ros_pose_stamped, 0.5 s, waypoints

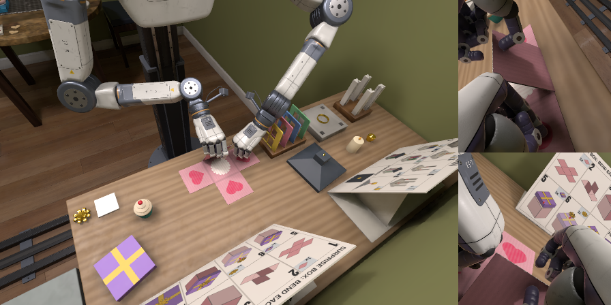R 415 -12 70, 31 -1 -95, 95 -1 31, 14, tips 17 27 105, 17 68 108, 6 43 74, -10 40 66, -21 39 60. L 406 88 12, 0 -1 -100, -12 99 -1, 0, tips 21 -44 81, 19 -39 121, 6 -44 74, -10 -40 66, -22 -39 60. Camera 796 -249 687, -48 36 -80, 50 86 8
right_pose: {position: {x: 0.4152, y: -0.0121, z: 0.0696}, orientation: {x: 0.702, y: 0.694, z: 0.110, w: 0.114}}
right_gripper: {position: 0.0135}
right_thumb: {thumb_x: 0.0171, thumb_y: 0.0271, thumb_z: 0.1055}
right_index: {index_x: 0.0173, index_y: 0.0678, index_z: 0.1075}
right_middle: {middle_x: 0.0061, middle_y: 0.0434, middle_z: 0.0744}
right_ring: {ring_x: -0.0097, ring_y: 0.0400, ring_z: 0.0662}
right_little: {little_x: -0.0212, little_y: 0.0392, little_z: 0.0598}
left_pose: {position: {x: 0.4064, y: 0.0883, z: 0.0123}, orientation: {x: -0.058, y: 0.998, z: -0.003, w: 0.002}}
left_gripper: {position: 0.0000}
left_thumb: {thumb_x: 0.0211, thumb_y: -0.0442, thumb_z: 0.0806}
left_index: {index_x: 0.0188, index_y: -0.0395, index_z: 0.1207}
left_middle: {middle_x: 0.0059, middle_y: -0.0436, middle_z: 0.0743}
left_ring: {ring_x: -0.0099, ring_y: -0.0403, ring_z: 0.0662}
left_little: {little_x: -0.0225, little_y: -0.0389, little_z: 0.0598}

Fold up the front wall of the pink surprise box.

right_pose: {position: {x: 0.3742, y: -0.0110, z: 0.0701}, orientation: {x: 0.702, y: 0.694, z: 0.110, w: 0.114}}
right_thumb: {thumb_x: 0.0171, thumb_y: 0.0267, thumb_z: 0.1058}
right_index: {index_x: 0.0173, index_y: 0.0677, index_z: 0.1075}
right_middle: {middle_x: 0.0060, middle_y: 0.0439, middle_z: 0.0743}
right_ring: {ring_x: -0.0098, ring_y: 0.0401, ring_z: 0.0660}
right_little: {little_x: -0.0214, little_y: 0.0391, little_z: 0.0597}
left_pose: {position: {x: 0.4045, y: 0.0893, z: 0.0077}, orientation: {x: -0.057, y: 0.998, z: -0.002, w: 0.000}}
left_thumb: {thumb_x: 0.0217, thumb_y: -0.0450, thumb_z: 0.0810}
left_index: {index_x: 0.0177, index_y: -0.0459, index_z: 0.1236}
left_middle: {middle_x: 0.0061, middle_y: -0.0437, middle_z: 0.0750}
left_ring: {ring_x: -0.0099, ring_y: -0.0401, ring_z: 0.0663}
left_little: {little_x: -0.0221, little_y: -0.0384, little_z: 0.0603}
